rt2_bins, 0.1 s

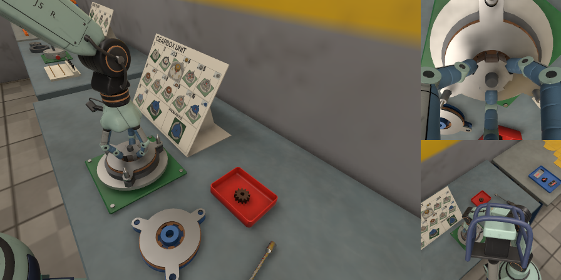R 300 200 74, 0 0 -100, 95 33 0, 41, tips 0 -28 146, 26 15 146, -24 15 146. Base. Camera 350 -281 465, 28 73 -62, 94 -33 3

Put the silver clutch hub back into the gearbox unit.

0 128 128 133 128 128 128 123 128 116 128 139 134 128 117 134 128 128 128 128
